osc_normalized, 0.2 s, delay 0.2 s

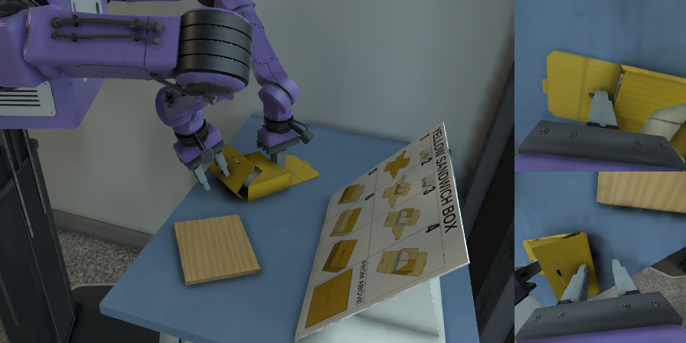R 354 -4 50, 33 18 -93, -81 -46 -37, 43. L 517 84 14, 7 3 -100, -86 -50 -8, 0. Base. Camera 349 -844 592, 10 84 -53, 99 -9 5

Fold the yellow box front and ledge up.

[0.079, 0.040, 0.018, 0.037, -0.059, -0.008, 0.07, 0.000, 0.000, 0.000, 0.000, 0.000, 0.000, 1.00, 0.000, 0.000, 0.000]
